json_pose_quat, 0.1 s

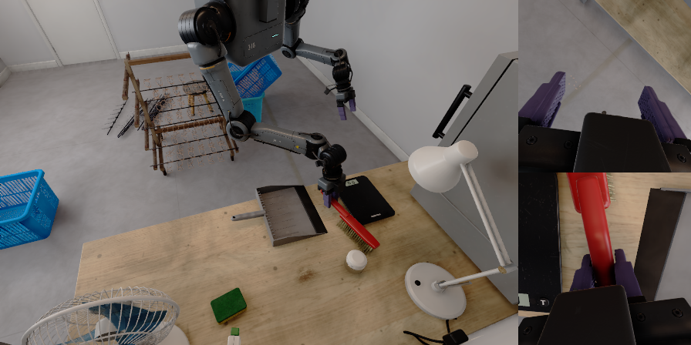R 549 -146 51, 22 -7 -97, -30 -95 0, 26. L 347 368 102, 43 0 -90, 0 -100 0, 94. Base. Camera 723 -775 851, -44 52 -73, 76 65 0
{"right": {"position": [0.549, -0.146, 0.051], "rotation": [0.017, 0.982, -0.151, 0.115], "gripper": 0.026}, "left": {"position": [0.347, 0.368, 0.102], "rotation": [0.002, 0.975, -0.002, 0.220], "gripper": 0.094}, "base": [0.000, 0.000, 0.000]}

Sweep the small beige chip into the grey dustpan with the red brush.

{"right": {"position": [0.513, -0.137, 0.050], "rotation": [0.017, 0.983, -0.149, 0.110], "gripper": 0.001}}
